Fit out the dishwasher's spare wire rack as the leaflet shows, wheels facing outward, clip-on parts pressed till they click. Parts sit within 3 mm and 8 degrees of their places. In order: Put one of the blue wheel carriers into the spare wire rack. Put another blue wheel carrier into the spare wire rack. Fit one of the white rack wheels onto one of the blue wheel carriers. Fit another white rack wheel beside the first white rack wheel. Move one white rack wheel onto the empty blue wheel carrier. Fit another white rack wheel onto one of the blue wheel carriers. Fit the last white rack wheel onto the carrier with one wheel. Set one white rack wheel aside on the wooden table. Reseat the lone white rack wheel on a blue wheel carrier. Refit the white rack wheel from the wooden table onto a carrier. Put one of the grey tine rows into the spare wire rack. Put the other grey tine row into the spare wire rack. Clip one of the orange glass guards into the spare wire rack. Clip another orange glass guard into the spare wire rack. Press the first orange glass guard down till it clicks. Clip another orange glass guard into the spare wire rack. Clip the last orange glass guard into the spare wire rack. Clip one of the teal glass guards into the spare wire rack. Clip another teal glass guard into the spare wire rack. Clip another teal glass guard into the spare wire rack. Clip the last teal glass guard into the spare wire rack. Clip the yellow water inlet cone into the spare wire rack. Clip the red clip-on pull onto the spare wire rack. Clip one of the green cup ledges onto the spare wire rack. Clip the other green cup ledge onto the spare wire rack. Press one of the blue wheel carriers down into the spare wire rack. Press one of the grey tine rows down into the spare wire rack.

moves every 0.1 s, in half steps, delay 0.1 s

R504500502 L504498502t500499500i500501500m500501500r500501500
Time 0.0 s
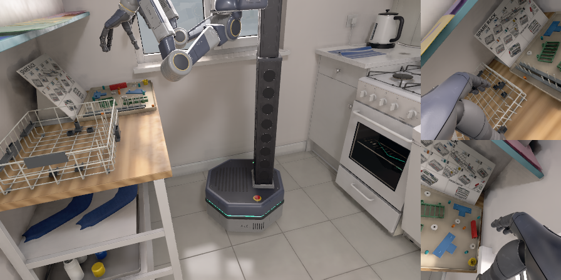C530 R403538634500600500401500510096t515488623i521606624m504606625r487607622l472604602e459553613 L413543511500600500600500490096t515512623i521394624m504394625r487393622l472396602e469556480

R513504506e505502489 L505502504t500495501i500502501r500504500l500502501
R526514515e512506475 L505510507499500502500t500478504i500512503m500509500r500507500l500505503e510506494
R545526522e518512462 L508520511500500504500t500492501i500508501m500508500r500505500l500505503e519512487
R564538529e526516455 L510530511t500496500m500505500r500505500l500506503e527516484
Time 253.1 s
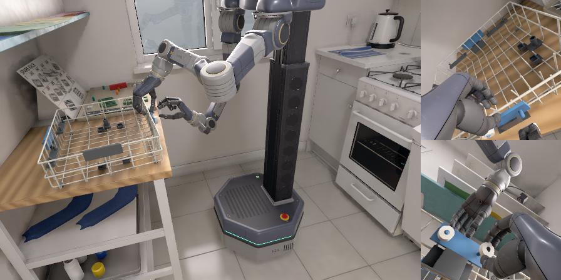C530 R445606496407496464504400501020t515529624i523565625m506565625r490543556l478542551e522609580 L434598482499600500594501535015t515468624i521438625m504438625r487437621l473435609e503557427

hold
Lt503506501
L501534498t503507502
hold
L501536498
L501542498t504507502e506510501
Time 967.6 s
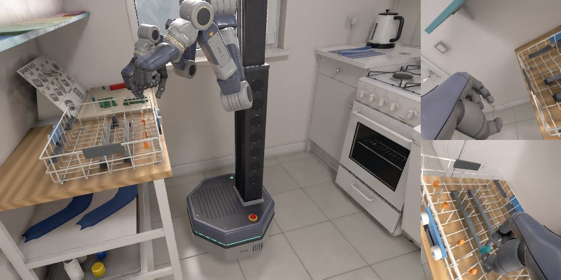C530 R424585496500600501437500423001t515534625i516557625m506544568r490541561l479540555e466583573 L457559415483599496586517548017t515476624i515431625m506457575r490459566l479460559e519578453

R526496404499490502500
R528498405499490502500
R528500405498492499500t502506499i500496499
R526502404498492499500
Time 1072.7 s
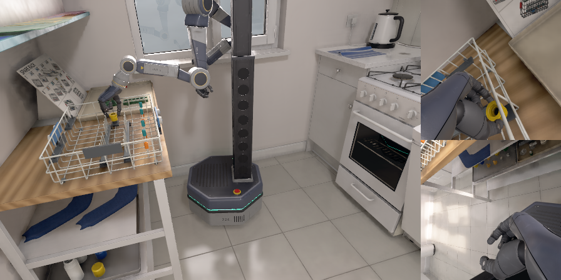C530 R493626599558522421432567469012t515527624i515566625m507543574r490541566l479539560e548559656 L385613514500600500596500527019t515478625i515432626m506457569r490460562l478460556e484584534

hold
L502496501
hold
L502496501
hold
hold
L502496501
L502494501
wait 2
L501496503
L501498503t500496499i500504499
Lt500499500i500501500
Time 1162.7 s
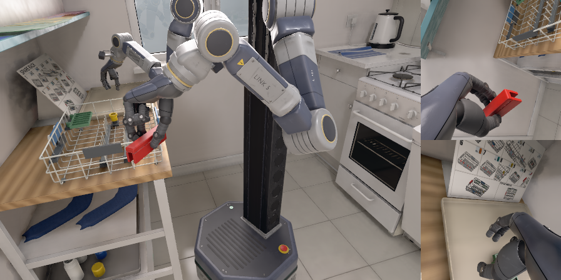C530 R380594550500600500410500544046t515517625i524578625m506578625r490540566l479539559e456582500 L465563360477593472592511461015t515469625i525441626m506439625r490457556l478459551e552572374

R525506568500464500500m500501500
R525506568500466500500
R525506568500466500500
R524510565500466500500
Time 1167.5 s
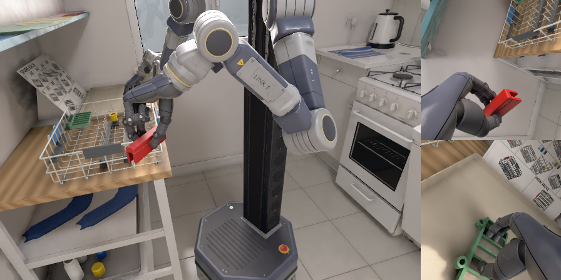C530 R392623585498600499403498475042t515519624i523576625m506576625r491540560l479540554e448574526 L465563360477593472592511461015t516469624i525441626m506439625r490457556l478459551e552572374

R502478501
R502478501
R503486499r500501499l500501499
R503494499
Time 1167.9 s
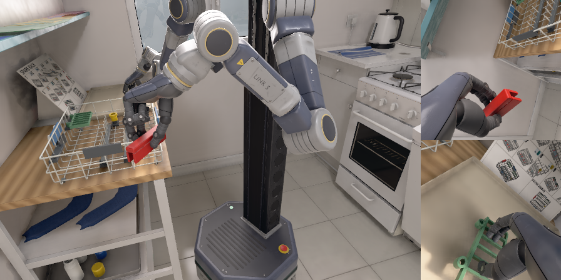C530 R392619585498600499403498475042t515519624i523576625m506576625r490541557l479541552e448573526 L465563360477593472592511461015t516469624i525441626m506439625r490457556l478459551e552572374

hold
Rr500502499
R503496499500502500500
R497482492500508500500
R493464483499514502500
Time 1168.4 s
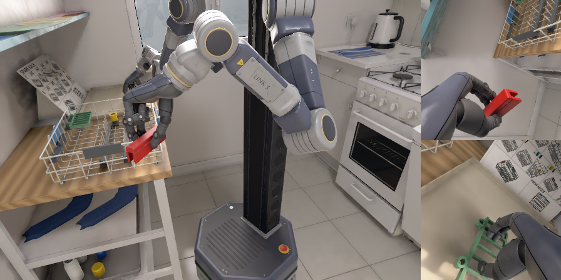C530 R392618585498600500403498476042t515519624i523576625m506576625r490543556l478542551e448574526 L465563361477593472592511461015t516469624i525441626m506439625r490457556l478459551e552572374

R487440472497524501500
R484426464497530501500
R483424461497534501500
R484432459496534503500
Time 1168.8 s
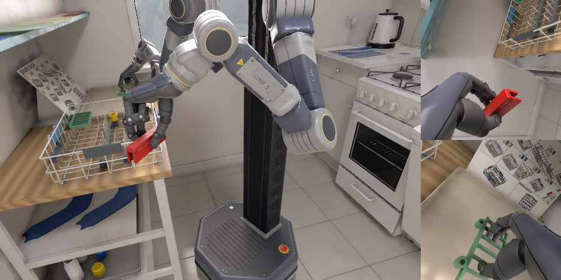C530 R389607579498600499400498492042t515519624i523576625m506576625r490543556l478542551e448576520 L465563361477593472592511461015t516469624i525441626m506439625r490457556l478459551e552572374

R481452453496534503500
R478474445496534503500
R477484442497534501500
R479484441497534501500
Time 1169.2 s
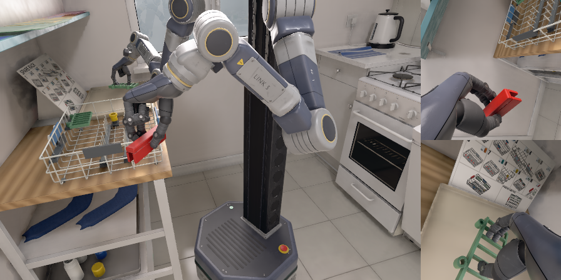C530 R384596569495600498402496518042t515519624i523576625m506576625r490543556l478542551e450579511 L465563360477593472592511461015t516469624i525441626m506439625r490457556l478459551e552572374

R481484442496532503500
R482484445496532503500
R482484445497534501500
R481484442497534501500
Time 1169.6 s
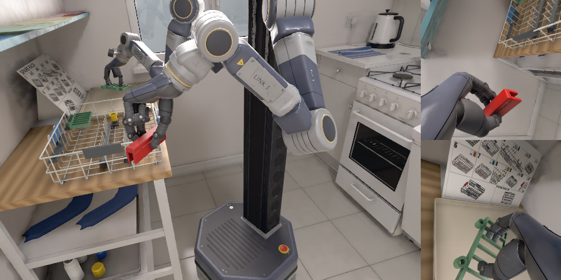C530 R379593556493600497409495542042t515519624i523576625m506576625r490543556l478542551e455582503 L465563360477593472592511461015t516469624i525441626m506439625r490457556l478459551e552572374

R484488432497532501500
R486492422496532503500
R490498411496530503500
R496500403497528501500
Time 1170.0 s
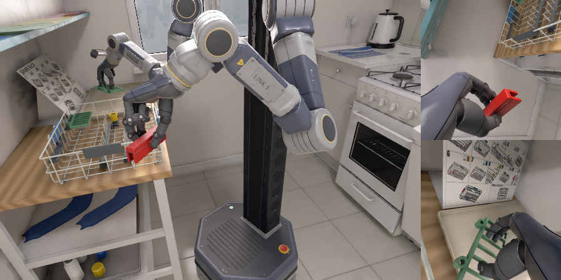C530 R375590541492600497423495563042t515519624i523576625m506576625r490543556l478542551e458583497 L465563360477593472592511461015t516469624i525441626m506439625r490457556l478459551e552572374

R498498399497528501500
R499498400496528500500
R498498399496526500500
R496498398497526501500
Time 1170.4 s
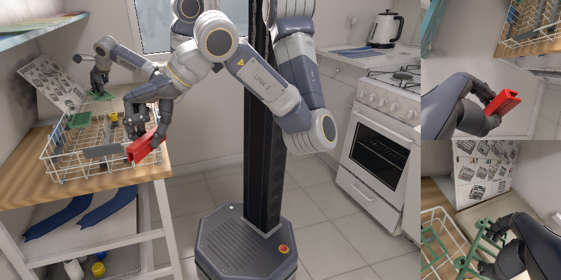C530 R374590519490599497438496578042t515519624i523576625m506576625r490543556l478542551e461583492 L465563360477593472592511461015t516469624i525441626m506439625r490457556l478459551e552572374

R496498398497528501500
R496500398497526501500
R503502397497520501500
R511506399497514501500
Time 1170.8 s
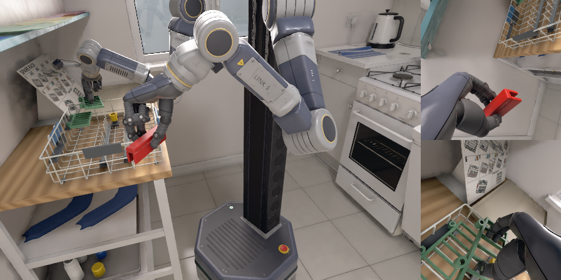C530 R373590497488599498455496589042t515519624i523576625m506576625r490543556l478542551e458581486 L465563360477593472592511461015t516469624i525441626m506439625r490457556l478459551e552572374

R516506403498512499500
R514506407498512499500
R513506404498512499500
R512506401497512501500
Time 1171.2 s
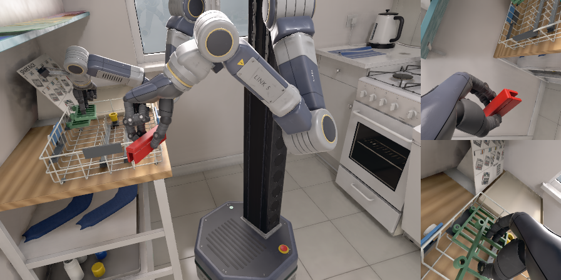C530 R375592475488599499465497593042t515519624i523576625m506576625r490543556l478542551e455578478 L465563360477593472592511461015t516469624i525441626m506439625r490457556l478459551e552572374

R512504401497512501500
R514504402498510499500
R511512403498506499500
R509520407
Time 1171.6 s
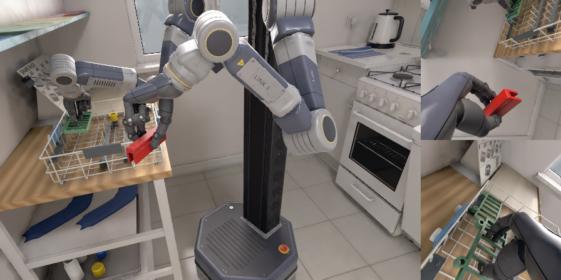C530 R378593453487599499473498596042t515519624i523576625m506576625r490543556l478542551e453572467 L465563360477593472592511461015t516469624i525441626m506439625r490457556l478459551e552572374

R509520427
R509514449
R506508474 Lt502478492
hold
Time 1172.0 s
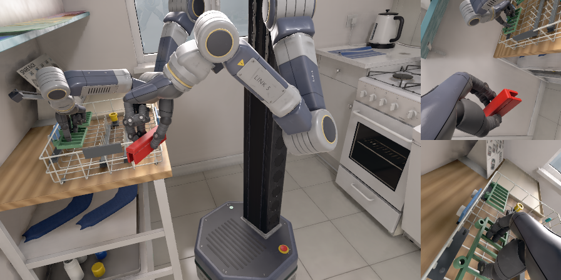C530 R379598436488599499474498597042t515519624i523576625m506576625r490543556l478542551e451567459 L465563360477593472592511461015t516469624i525441626m506439625r490457556l478459551e552572374

hold
hold
hold
hold
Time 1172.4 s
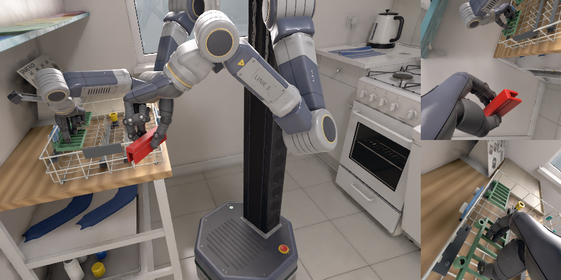C530 R380598435488599498474498597042t515519624i523576625m506576625r490543556l478542551e451566459 L465563360477593472592511461015t515469624i525441626m506439625r490457556l478459551e552572374

R500498504
Rt500514498i500493499m499493498
hold
R501500503
hold
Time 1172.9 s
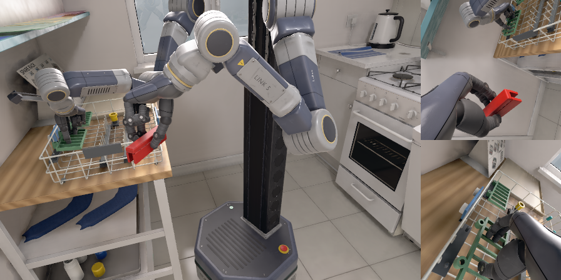C530 R379598435488599498474498597042t515518624i524575625m506575625r490543556l478542551e451566459 L465563360477593472592511461015t515469624i525441626m506439625r490457556l478459551e552572374

hold
R496502498
R492504494
R490508493
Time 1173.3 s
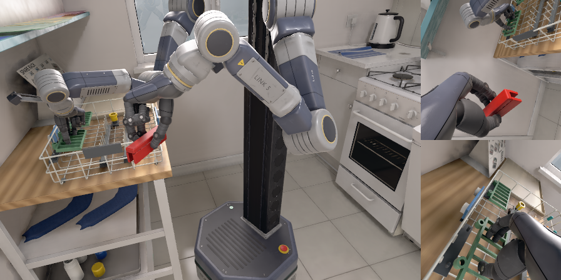C530 R379599434488599498474498597042t515518625i524575625m506575625r490543556l478542551e451566459 L465563360477593472592511461015t515469624i525441626m506439625r490457556l478459551e552572374

R492510494498500499500
R496510498
R499510502
hold
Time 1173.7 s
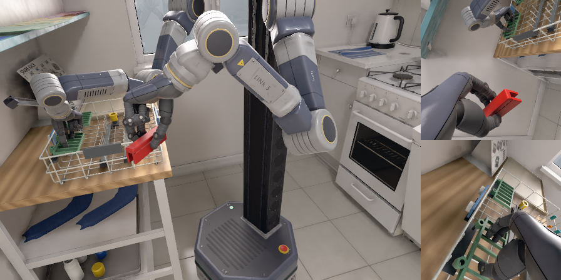C530 R377601433488599498474499597042t515518625i524575625m506575625r490543556l478542551e450564458 L465563360477593472592511461015t515469624i525441626m506439625r490457556l478459551e552572374

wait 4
R502498501
hold
hold
hold
R503500504
R503502504
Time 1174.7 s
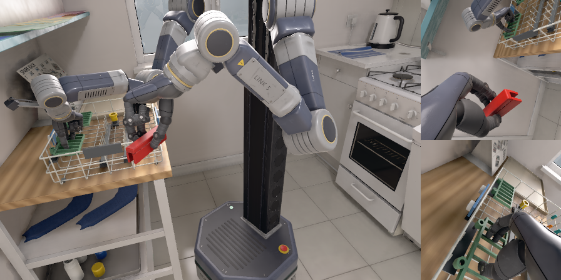C530 R377601433488599498474499597042t515518625i524575625m506575625r490543556l478542551e450564458 L465563360477593472592511461015t515469624i525441626m506439625r490457556l478459551e552572374

R501504503 Lt504478492
R499504502
R499504502
hold
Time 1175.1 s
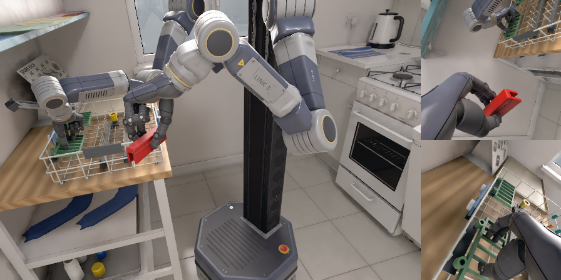C530 R377603433488599498474499597042t515518625i524575625m506575625r490543556l478542551e450565458 L465563360477593472592511461015t516469624i525441626m506439625r490457556l478459551e552572374

hold
R499500502
hold
R499500502
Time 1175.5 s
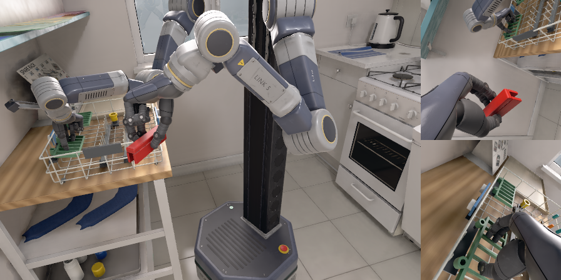C530 R377603433488599498474499597042t515518625i524575625m506575625r490543556l478542551e450564458 L465563360477593472592511461015t516469624i525441626m506439625r490457556l478459551e552572374

R499500502
R499498502
hold
hold
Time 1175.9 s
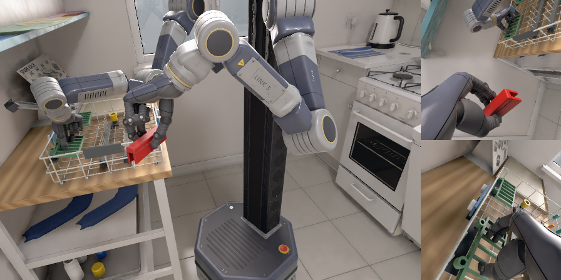C530 R377603433488599498474499597042t515518625i524575625m506575625r490543556l478542551e449564458 L465563360477593472592511461015t516469624i525441626m506439625r490457556l478459551e552572374

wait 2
R498500504
hold
R498498504
hold
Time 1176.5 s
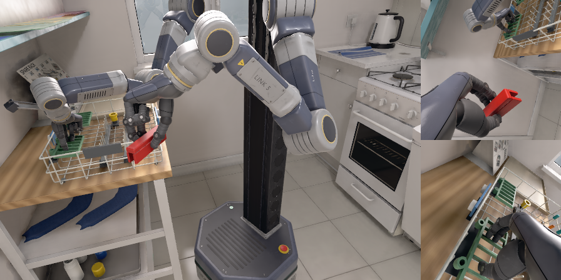C530 R376603433488599498474499597042t515518625i524575625m506575625r490543556l478542551e449564458 L465563360477593472592511461015t516469624i525441626m506439625r490457556l478459551e552572374

R499498502
hold
R501500503500500500500
Rt502515497m501493498
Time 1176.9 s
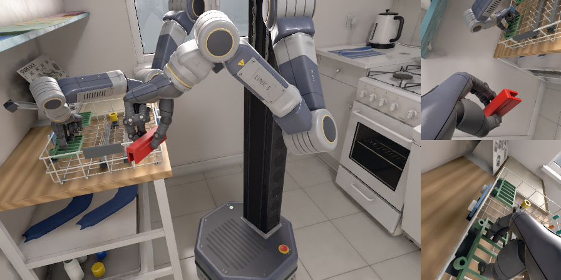C530 R376603433488599498474499597042t514518625i524575625m505575625r490543556l478542551e449564458 L465563360477593472592511461015t516469624i525441626m506439625r490457556l478459551e552572374

hold
hold
R499498502502500496500
R497498501502500492500
